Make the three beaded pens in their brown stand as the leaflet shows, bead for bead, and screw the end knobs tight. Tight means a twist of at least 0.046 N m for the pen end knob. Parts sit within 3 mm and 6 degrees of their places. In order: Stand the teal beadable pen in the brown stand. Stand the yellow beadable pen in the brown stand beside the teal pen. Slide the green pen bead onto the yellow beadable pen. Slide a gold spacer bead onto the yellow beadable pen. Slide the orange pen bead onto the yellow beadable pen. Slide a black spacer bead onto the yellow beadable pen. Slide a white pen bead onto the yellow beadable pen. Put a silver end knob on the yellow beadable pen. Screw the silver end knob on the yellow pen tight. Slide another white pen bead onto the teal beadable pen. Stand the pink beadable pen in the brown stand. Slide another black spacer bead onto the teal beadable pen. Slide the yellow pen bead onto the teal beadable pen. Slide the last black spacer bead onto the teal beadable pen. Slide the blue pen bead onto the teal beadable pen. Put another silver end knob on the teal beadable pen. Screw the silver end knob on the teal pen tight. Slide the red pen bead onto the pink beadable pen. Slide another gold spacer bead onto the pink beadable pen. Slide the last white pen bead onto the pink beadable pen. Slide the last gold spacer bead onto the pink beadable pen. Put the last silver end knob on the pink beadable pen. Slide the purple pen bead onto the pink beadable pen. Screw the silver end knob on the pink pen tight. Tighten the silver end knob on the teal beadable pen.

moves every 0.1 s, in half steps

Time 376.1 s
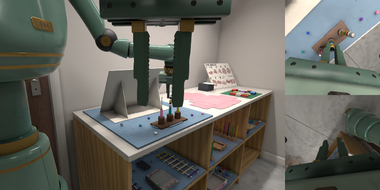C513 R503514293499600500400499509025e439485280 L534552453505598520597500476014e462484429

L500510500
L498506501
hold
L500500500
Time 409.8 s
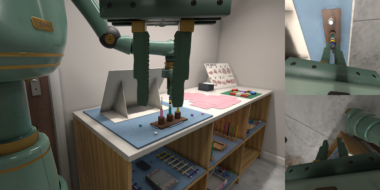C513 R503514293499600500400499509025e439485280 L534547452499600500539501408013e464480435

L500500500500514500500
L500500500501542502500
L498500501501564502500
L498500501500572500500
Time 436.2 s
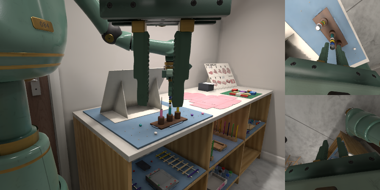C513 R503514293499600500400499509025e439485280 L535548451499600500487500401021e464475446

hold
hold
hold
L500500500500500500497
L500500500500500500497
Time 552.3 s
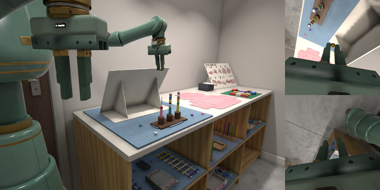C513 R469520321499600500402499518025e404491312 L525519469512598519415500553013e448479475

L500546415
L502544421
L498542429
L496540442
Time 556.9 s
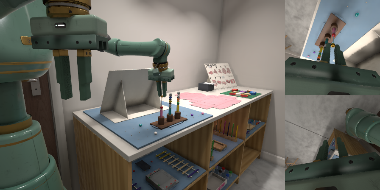C513 R469520321499600501402499518025e404491312 L525547441512598519415500552013e450483457

L500506500
L500506500
L498508501
L498508501
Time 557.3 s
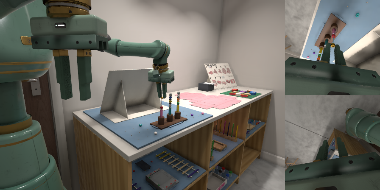C513 R469520321499600501402499518025e404491312 L525548441512598519415500552013e450483457

L498510501
L500508500
L500508500
L498510501
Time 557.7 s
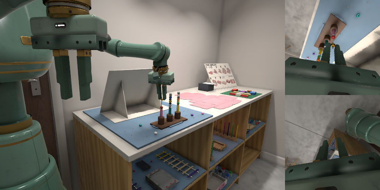C513 R469520321499600501402499518025e404491312 L525551441512598519415500552013e451483457

L498510501
L499510498
L499510498
L500510500
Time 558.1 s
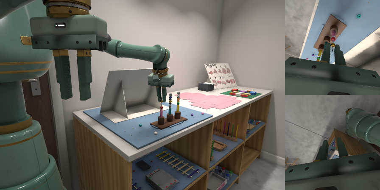C513 R469520321499600501402499518025e404491312 L524553441512598519415500552013e451483456

L500510500
L498510501
L498510501
L498510501
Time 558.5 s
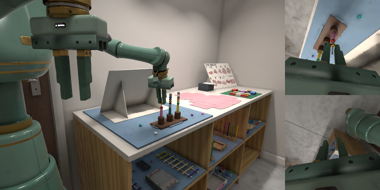C513 R469520321499600501402499518025e404491312 L524556441512598519415500552013e451483455

L498510501
L500508500
L500508500
L498506501
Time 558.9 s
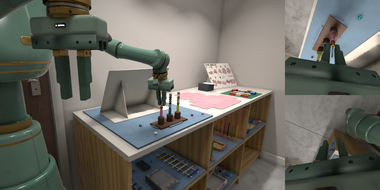C513 R469520321499600501402499518025e404491312 L524558441512598519415500552013e452482455

hold
hold
hold
L500500500500500500515
L500500500500500500513
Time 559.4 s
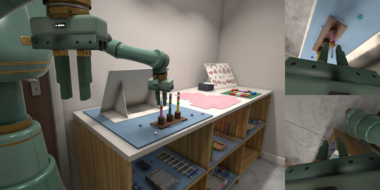C513 R469520321499600501402499518025e404491312 L524558441512598519415500552028e452482455

hold
hold
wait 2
L499494498
L499488498
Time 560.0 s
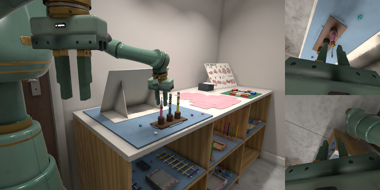C513 R469520321499600501402499518025e404491312 L524557441512598519415500552026e452482455

L498480501
L499474503
L501466502
L501462502
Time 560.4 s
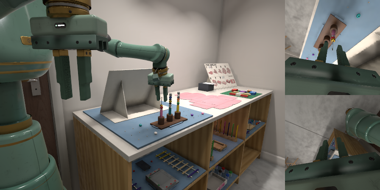C513 R469520321499600501402499518025e404491312 L524552441512598519415501552026e451483457

L499460496
L496462489
L493468475
L489478462498498501503
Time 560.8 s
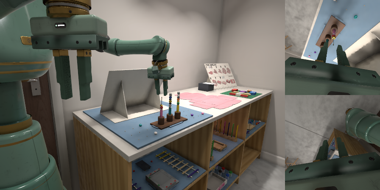C513 R469520321499600500402499518025e404491312 L523544437512598518415501552027e450484457

L485488452498492501500
L483498451498488501497
L486508454494482502500
L487516462492474503497
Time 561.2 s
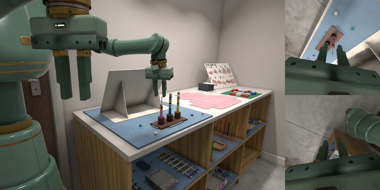C513 R469520321499600501402499518025e404491312 L520544428509598516409502542023e449485451

L488520472492468501500
L489522476492466501500
L488526479490466501500
L491524480490466501500
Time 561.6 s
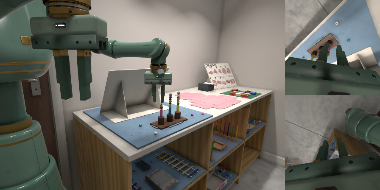C513 R469520321499600500402499518025e404491312 L518549423505599511402503518023e449485446

L493524479490466501500
L495524479492466501500
L493524479492466501500
L490524478490466501503
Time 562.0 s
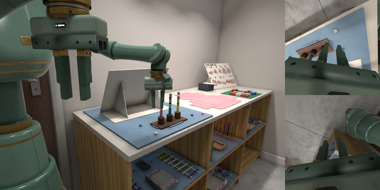C513 R469520321499600500402499518025e404491312 L517555418501600506400502492023e449485442

L491526482492468501500
L493526486494474500497
L494526489496482499496
L495526493496490499500
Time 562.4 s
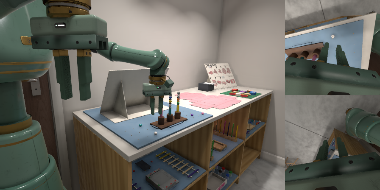C513 R469520321499600501402499518025e404491312 L515561416500600501403501474022e449485440

L499520496
L499514498
L500506500500500500500
hold
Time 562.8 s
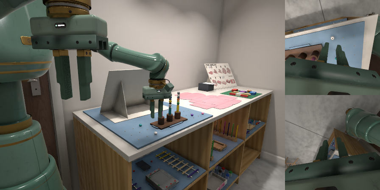C513 R469520321499600501402499518025e404491312 L516564415500600500404500473022e450484439

hold
L498500501
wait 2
R500504500 L500504500
R500518500e499518498 L498518501e498518494
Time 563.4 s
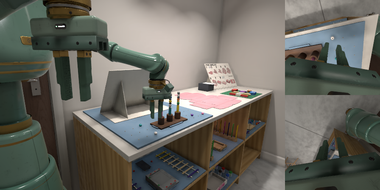C513 R469520321499600501402499518025e404491313 L515564415500600500404500473022e450484439

R498534501e499534496 L498534501e496538495
R497546499e498546501 L498546501e499546496
R500548500e498546507 L501548497e502542495
R500546500e500544500 L500546500e501544496
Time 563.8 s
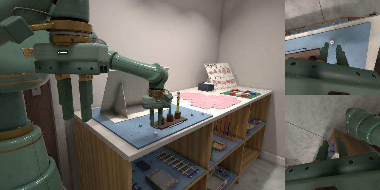C513 R469531321499600501402499518025e403500314 L515575415500600500404500473022e450493438

R500534500e504538486 L501534502e497546499
R500520500e506528475 L500520500e492544501
hold
hold
